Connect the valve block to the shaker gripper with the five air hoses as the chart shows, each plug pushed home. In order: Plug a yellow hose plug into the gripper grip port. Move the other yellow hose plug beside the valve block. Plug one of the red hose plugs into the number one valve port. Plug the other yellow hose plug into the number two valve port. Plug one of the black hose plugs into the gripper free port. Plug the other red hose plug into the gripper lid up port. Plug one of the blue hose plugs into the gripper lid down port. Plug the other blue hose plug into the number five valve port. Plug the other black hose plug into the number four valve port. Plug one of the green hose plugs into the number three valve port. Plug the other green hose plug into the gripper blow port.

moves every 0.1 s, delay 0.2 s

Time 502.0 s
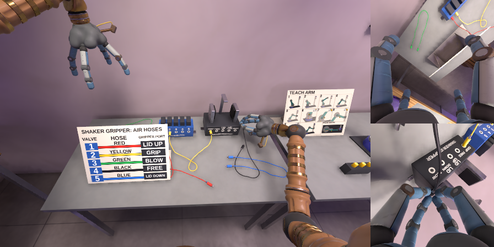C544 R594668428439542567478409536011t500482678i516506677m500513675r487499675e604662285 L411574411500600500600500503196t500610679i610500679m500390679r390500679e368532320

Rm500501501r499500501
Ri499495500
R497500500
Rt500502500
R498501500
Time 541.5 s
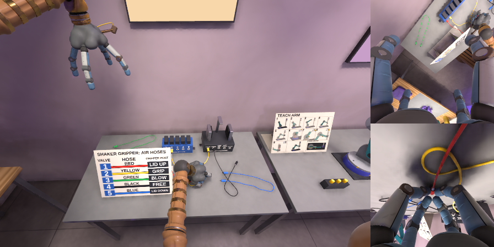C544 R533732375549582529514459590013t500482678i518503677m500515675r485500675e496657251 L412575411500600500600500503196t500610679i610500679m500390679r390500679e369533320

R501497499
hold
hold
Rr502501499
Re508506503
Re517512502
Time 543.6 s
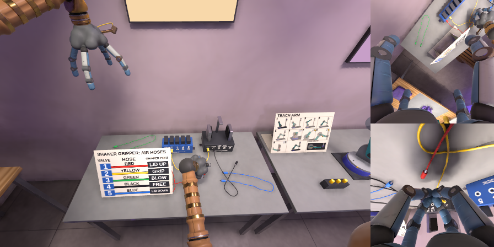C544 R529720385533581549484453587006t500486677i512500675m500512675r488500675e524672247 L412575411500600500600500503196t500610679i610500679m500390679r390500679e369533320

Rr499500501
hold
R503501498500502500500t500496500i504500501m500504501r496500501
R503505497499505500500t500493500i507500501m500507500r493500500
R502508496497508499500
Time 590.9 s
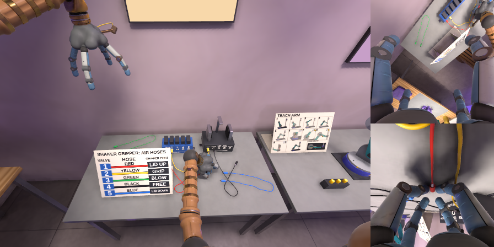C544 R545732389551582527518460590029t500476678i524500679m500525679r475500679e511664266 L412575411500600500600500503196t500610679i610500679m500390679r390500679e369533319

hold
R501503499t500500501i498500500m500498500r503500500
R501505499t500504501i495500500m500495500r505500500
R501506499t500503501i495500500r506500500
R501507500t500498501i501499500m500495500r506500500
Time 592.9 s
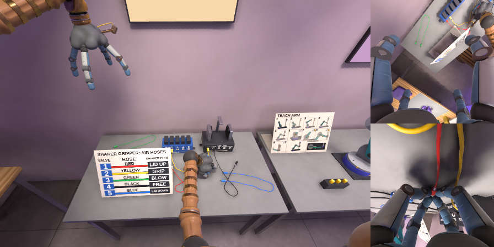C544 R545734390551582527517459590008t500486675i518506677m501513675r489500675e511664267 L412575411500600500600500503196t500610679i610500679m500390679r390500679e369533320

R502500500t500503499i489494495m499494497r506500497
Rt500504498i487494493m499494496r507500496
R501499499t500505497i486494492m499493496r508500495
R501498499t500506497i485494492m499492496r508501495
R501496499t500507496i484494491m499491495r509501494
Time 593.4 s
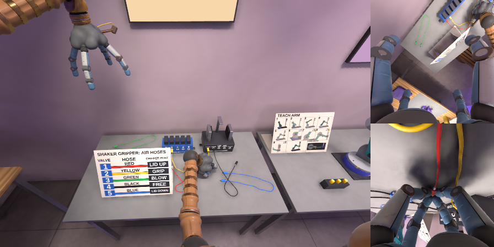C544 R545734390551582527518460590006t500486676i517506678m501511674r490499675e511663267 L412575411500600500600500503196t500610679i610500679m500390679r390500679e369533320

R501495498t500505498i489494494m499496498r505501497
R501495498t500503499i492494496m499499499r503501499
R501496499
R501497500m499498499
Ri491495496
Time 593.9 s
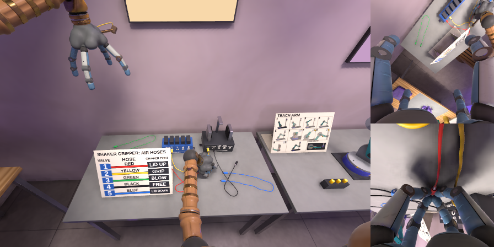C544 R545732390551582527517460590007t500484677i516506677m501510674r490498675e510663266 L412575410500600500600500503196t500610679i610500679m500390679r390500679e369532319

hold
hold
R500499498500497500500
R500499498500495500500
R501499498501492500500
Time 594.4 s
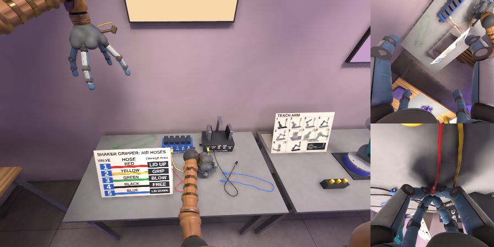C544 R545732390551582527518460590008t500484678i516505678m500511675r490498676e510663266 L412575411500600500600500503196t500610679i610500679m500390679r390500679e369533319

R501499498501490500500
R501499498500489500500
R501500498499489500500
R501500498500489500500
R500499498500488501500
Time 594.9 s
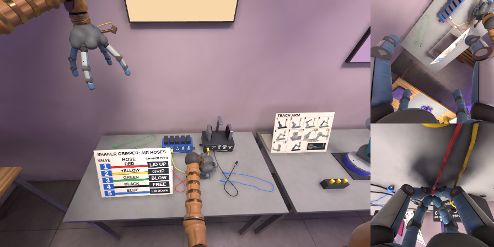C544 R545731390546582535503459591008t500484678i516505678m500511675r490498676e516667260 L412575411500600500600500503196t500610679i610500679m500390679r390500679e369532319

R500499497500488501500e522509492
R501499498500489500500t500505498m500497499
R500499498500489500500t500507496i489495494m500495497r507502496
R500499498500489500500t500505498i491495496m500497499r504502498
R500500498500489500500
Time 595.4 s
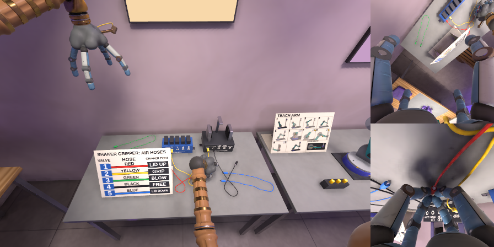C544 R544731390537582544483459590008t500483678i516505678m500511675r490498676e527673254 L412575411500600500600500503196t500610679i610500679m500390679r390500679e369533320

R500500498500489501500
R501500497500489501500t500506497m500496498r505501497
R501499496500489500500t500508496i488495494m500494497r507501496e518504495
R501499497500491500500t500506497i490495495m500496498r505502497
R500499497500494501500
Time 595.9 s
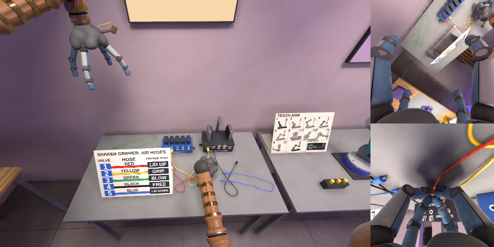C544 R543731390527582551464459584008t500484678i516505678m500511675r490498676e542676250 L412575411500600500600500503196t500610679i610500679m500390679r390500679e369533319

R501499498500497501500i491495495
Rr504502498
Rm500497498
hold
hold
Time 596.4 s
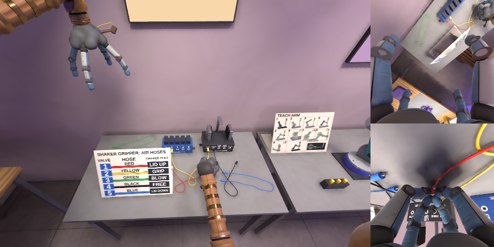C544 R542731389521582554456459580007t500484678i516505678m500510675r490498676e543677248 L412575411500600500600500503196t500610679i610500679m500390679r390500679e369533320

hold
R501499497
hold
hold
hold
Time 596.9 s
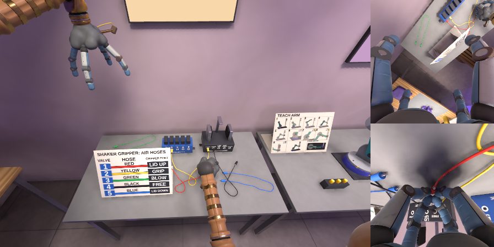C544 R542731389521582554456459580007t500484678i516505678m500511675r490499676e542677248 L412575411500600500600500503196t500610679i610500679m500390679r390500679e369533319

R501494500501499501500
R499488502502497503500
R497484504503496506500
R497483507504496508500
R496485508505495509500
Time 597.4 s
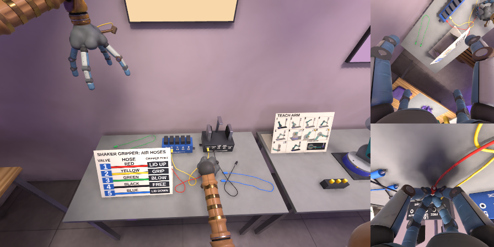C544 R542729390518581555455457578007t500484678i516505678m500511675r490499676e542677247 L412575411500600500600500503196t500610679i610500679m500390679r390500679e369533319

R496487508506494509500
R494487508506494510500t500507496i488495494m500494497r507501496
R494488508506494510500i489495494m500495497r506501496
R493490508506493510500
R493491509506493511500t500508496i487495493m500493497r508502496
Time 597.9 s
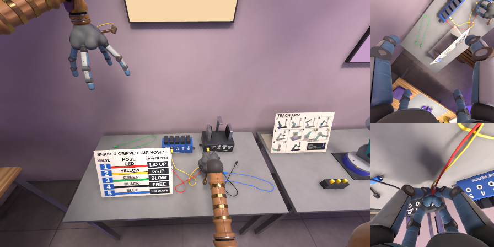C544 R538720396497577564457441568007t500484678i515505678m500510675r491498676e543677246 L412575411500600500600500503196t500610679i610500679m500390679r390500679e369533320

R493492511506494511500t500509495i485495491m500491495r510502494
R493494512506494510500t500509495i486500492m500488493r513501493
R492495512506494510500t500498502i504501503m500504503r496501503
R504500495499502498500t500498501i502501502m500503502r497501502
Rt500505497i493501496m500494496r506501496
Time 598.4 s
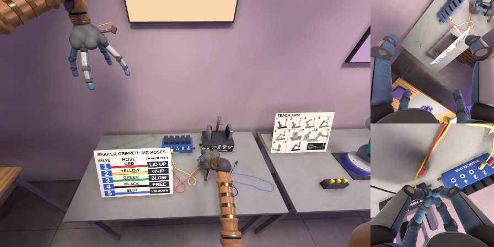C544 R532716402478568570461428558004t500487677i510499675m500511675r491499675e547677248 L412575411500600500600500503196t500610679i610500679m500390679r390500679e369533320

Rt500512493i484500490m500483490r516500490
Rt500513493i483500489m500482489r518500489
Rt500511494r516500490
Rt500512493i483500489m500482489r518500489
R501500499
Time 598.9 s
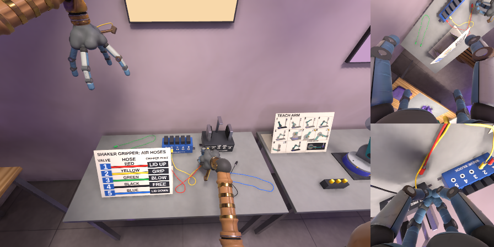C544 R533716401480569570461429559003t500488676i510500676m500511676r491500676e546677247 L411575411500600500600500503196t500610679i610500679m500390679r390500679e369533320

Rt500499502i503501503m499502503r496500503
R500500499499500499500t500497502i504501502m499504502r496500502
R500501500498503497500t500497501i505501502m499504502r495500502
R500504501497506495500t500497500i505500501m500504500r495500501
R498506501495508494500t500497500m500503501r495500501
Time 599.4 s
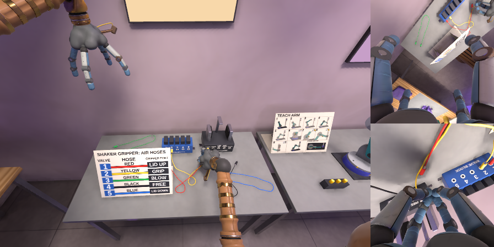C544 R533716401481570569461430559008t500486679i512500678m500513678r488500678e547677248 L411575411500600500600500503196t500610679i610500679m500390679r390500679e369533319

R498508501494510493500
R500509500494510492500
R500508500495509492500i501500500
R500508501494509492500e547488549
R499508502494510492500e538484556
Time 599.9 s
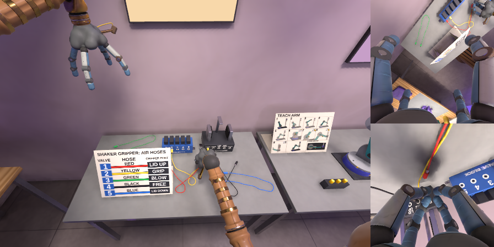C544 R533721402501577564463441572015t500482679i517500679m500517679r483500679e564678257 L412575411500600500600500503196t500610679i610500679m500390679r390500679e369533320

R499508503494511492500
R499508502493510492500
R499506501494508494500
R500504501496506496500
R500502499498504498500
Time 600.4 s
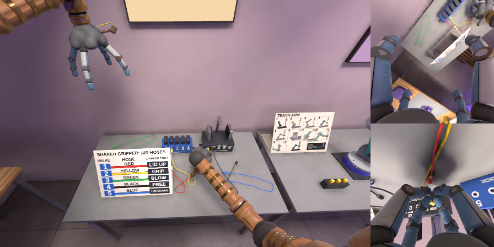C544 R533726403525581553470455584016t500482679i518500679m500517679r483500679e578671282 L411575411500600500600500503196t500610679i610500679m500390679r390500679e368533319

R501500498499501499500
hold
hold
hold
hold
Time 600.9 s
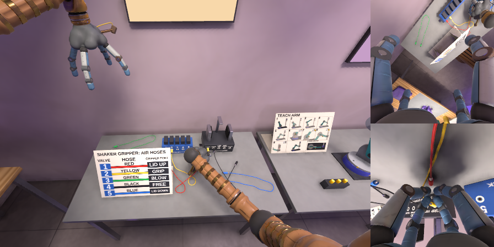C544 R533727403532582548473460587016t500482679i518500679m500517679r483500679e577668288 L412575410500600500600500503196t500610679i610500679m500390679r390500679e369532319

hold
R501500500
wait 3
R501500498
R500502497
R500503496
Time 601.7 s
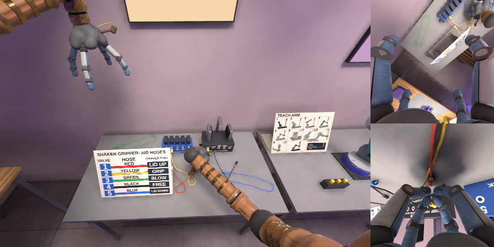C544 R533727403532582548473460587016t500482679i518500679m500517679r483500679e577668288 L411575410500600500600500503196t500610679i610500679m500390679r390500679e369533319

R501503495
R502503495
R502503497
R501503499
R501503499
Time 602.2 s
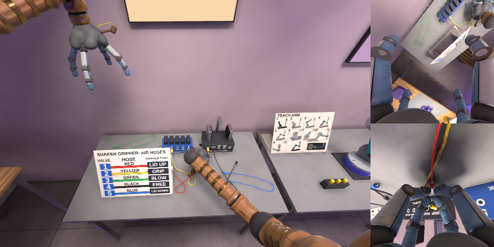C544 R533729402532582548473460587016t500482679i518500679m500517679r483500679e576669287 L411575410500600500600500503196t500610679i610500679m500390679r390500679e369533319

R501502499
R501502499
R501502499
R502502499
R501502499
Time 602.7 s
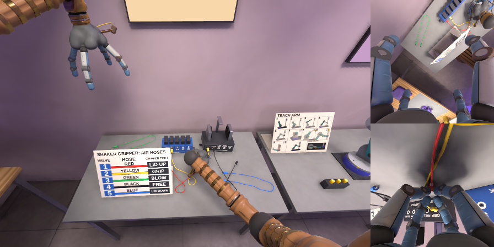C544 R533731402532582548473460587015t500482679i518500679m500517679r483500679e576669286 L411575410500600500600500503196t500610679i610500679m500390679r390500679e369533319

R501503499
Rt500499501
R501499499
hold
Rt500498501
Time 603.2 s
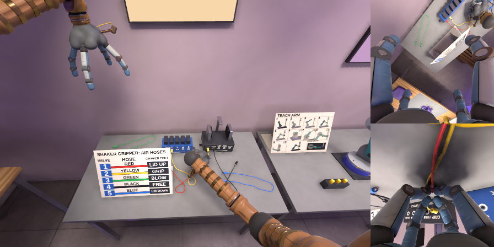C544 R533732402532582548473460587014t500484678i518501679m500517679r483500679e576669287 L411575410500600500600500503196t500610679i610500679m500390679r390500679e369533319

Rt500498501
hold
hold
hold
R499500499t500498501
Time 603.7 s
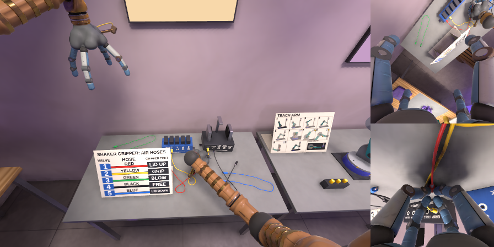C544 R533732402532582548473460587015t500483679i518500679m500517679r483500679e576669286 L411575410500600500600500503196t500610679i610500679m500390679r390500679e369533319

R498500499
R496500499500499500500
R495500499500497500500
R495500499500496500500
R495500499500496501500
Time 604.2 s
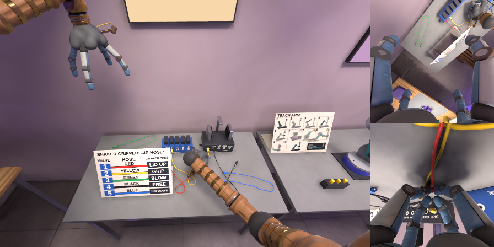C544 R531732402532582548472460587016t500482679i518500679m500517679r483500679e575669287 L411575410500600500600500503196t500610679i610500679m500390679r390500679e369533319

R495500499500497501500
R495500499500497500500
R495500499500496500500
R495500499501496500500
R495500499501496500500i500499501
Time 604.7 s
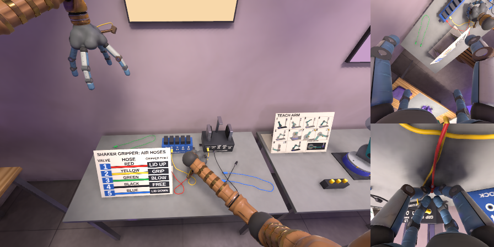C544 R528732402528582550466460585016t500482679i518501679m500517679r483500679e575669287 L411575410500600500600500503196t500610679i610500679m500390679r390500679e369533319

R495500499500497501500
R497500499500498501500i500498500
R498500499
hold
hold
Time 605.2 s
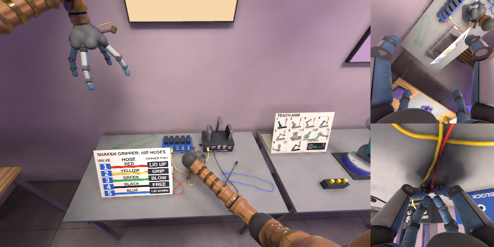C544 R525732402525582552461460583016t500482679i517500679m500517679r483500679e575669286 L411575410500600500600500503196t500610679i610500679m500390679r390500679e369533319

Rt500500499
Rt500500499
R501499499t500498500i503499500m500503500r497500500
R501497499t500496501i505499500m500504500r496500500
R502496500i505499500
R504496502500502500500t500498500i503500500m500502500
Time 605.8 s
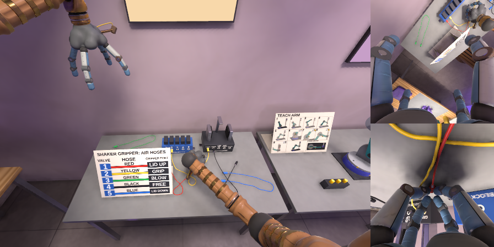C544 R524732402525582552461460583017t500481679i518500679m500518679r482500679e575669286 L411575410500600500600500503196t500610679i610500679m500390679r390500679e369533319

R504498504500504500500t500500499i500501500
R503501503
R502502501t500501500
R501502499
hold
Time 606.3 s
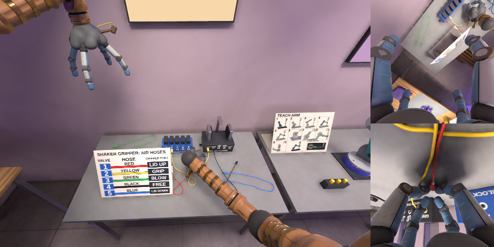C544 R525731403527582551464460584023t500478679i522500679m500521679r479500679e575668288 L411575410500600500600500503196t500610679i610500679m500390679r390500679e369533319

R501502499
R501503499
R501503499
R501504499
R501505498t500498501
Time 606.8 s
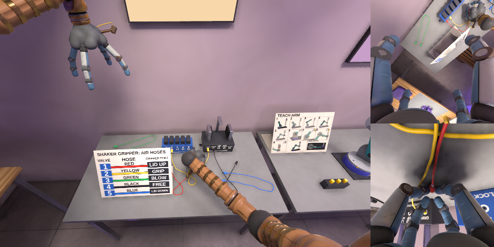C544 R525733404527582551464460584022t500480679i522501679m500521679r479500679e575668288 L411575410500600500600500503196t500610679i610500679m500390679r390500679e369533319

R501505498i500498501
R501505499t500496502i500497501
Rt500495503
Rt500494503i501496501
Rt500493504i501495501
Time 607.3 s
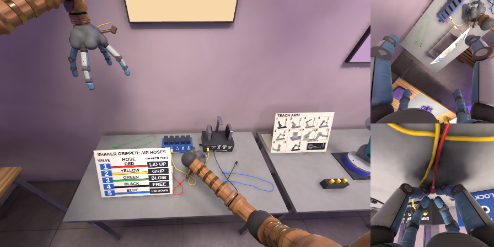C544 R526733404527582551464460584020t500482677i520502679m500521679r479500679e575669289 L411575411500600500600500503196t500610679i610500679m500390679r390500679e369533320

hold
Rt500492504i502495501
Rt500495503i501496501m500497500r503500500
Rt500497502i500498500m500495500r506500500
Rt500497501m500494499
Rt500499501i499498500m500498499r502500499
Rt500505498i489497495m500490494r510500494
Rt500511495i480497489m500482489r518500488
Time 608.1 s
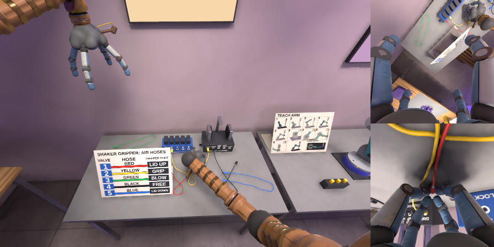C544 R526733404527582551464460584014t500482677i520503678m500516679r484500679e575669289 L412575411500600500600500503196t500610679i610500679m500390679r390500679e369533320

Rt500514492i474497485m500478486r522500485
hold
Rt500510494i480494488m499487491r514502491
Ri480493488m499486491r515502491
Rt500511494i479493487m499485490r516502490
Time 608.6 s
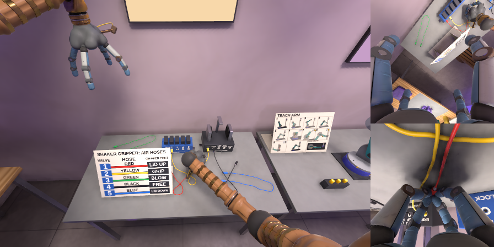C544 R526734404527582551464460584003t500486676i516507677m501508674r491498674e575669288 L412575411500600500600500503196t500610679i610500679m500390679r390500679e369533319

Rt500512493i478493486m499484489r517502489
R501500499
R501499499
R501498499
R501497499t500510494i481494488m499487492r513502491
R501495498t500506497i487494493m499493496r509502495
R500496497t500506497m499492496
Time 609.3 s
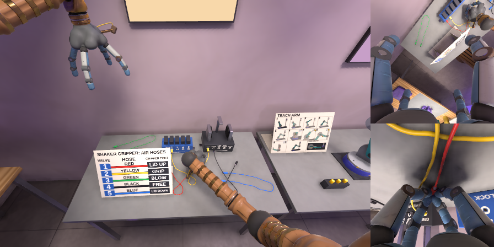C544 R526733403527582551464460584001t500487676i515506676m501508674r491498674e575669288 L412575410500600500600500503196t500610679i610500679m500390679r390500679e369533319

R500496498t500494503i505496502m500507505r495502504
R500496498t500499501i499496500m500503502r499502501
R501495498t500506496i489498494m500492495r509502494
R502495497t500503501i498499502m500502502r498501502
R502496495500497500500t500497502i503500502m499503502r497501502
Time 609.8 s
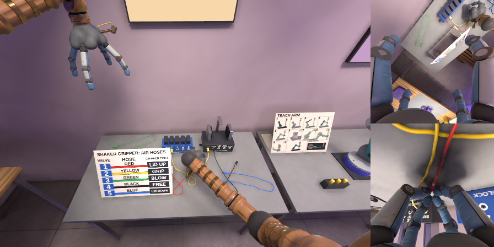C544 R525731403527582551464460584008t500484677i515500677m501512677r488499677e575669288 L411575410500600500600500503196t500610679i610500679m500390679r390500679e369533319

R502496492500495500500t500504498i494500496m500493496r508501496
R501499499500500500500t500501501i500500501m500501501r499500501
Rt500505498i494500497m500494497r506500497
Rt500510495i485501492m500485491r515500491
Rt500516490i476500485m500475484r524500484
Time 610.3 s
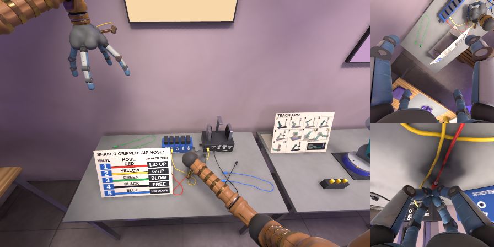C544 R525730402526582551462460583007t500486678i513500678m500512678r488500678e575670285 L411575410500600500600500503196t500610679i610500679m500390679r390500679e369533319

Rm500477485
hold
R500499499501504500500t500511493i484501489m500483489r517501489
R499499500501510500500t500501498i496501496m500496496r504501496
R499500501500513501500t500492501i508501501m500508501r491501501
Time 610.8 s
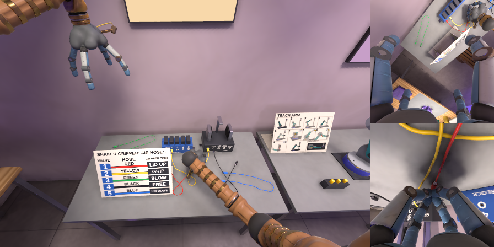C544 R525730402526582551463460584001t500489677i510499676m500509676r491499676e575669286 L412575410500600500600500503196t500610679i610500679m500390679r390500679e369533319

R499500501500513501500t500491502i511501503m500511502r489501502
R500499500500509500500
R501499499500504500500
Rr498500501
R501499498
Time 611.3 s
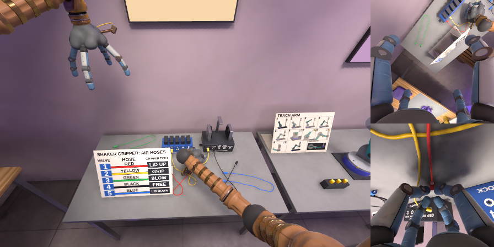C544 R525730402535582545481459589021t500480679i520500679m500520678r480500678e571667293 L412575410500600500600500503196t500610679i610500679m500390679r390500679e369533319

hold
hold
R501501499
R501503499
R502503499
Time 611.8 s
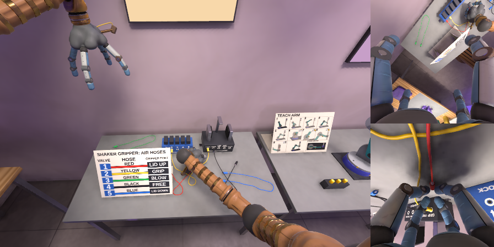C544 R525730402535582545481459589022t500479679i521500679m500521679r479500679e571667293 L411575410500600500600500503196t500610679i610500679m500390679r390500679e369533319

R502503498
R501503499
R501504499
R501503500
R501503499
